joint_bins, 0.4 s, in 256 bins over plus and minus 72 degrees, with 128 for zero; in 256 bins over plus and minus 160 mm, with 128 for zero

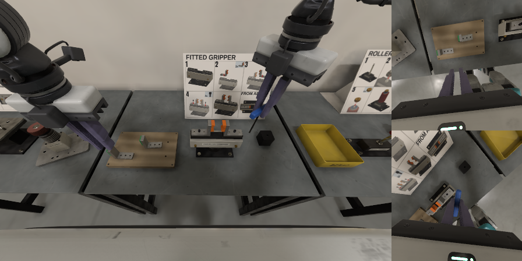R joints 126 42 -110 106 -64 89 -66, 420 -187 1102, 0 -1 -100, -81 -58 0, 15. L joints 99 63 -80 129 -75 102 -113, 333 246 1059, 0 0 -100, -1 -100 0, 16. Torso joints 397. Base. Head 0 52. Camera 145 0 1359, 62 0 -79, 0 -100 0

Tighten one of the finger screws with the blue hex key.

124 115 135 127 129 126 114 0 128 128 128 128 128 128 128 32 128 128 128 128 128 128
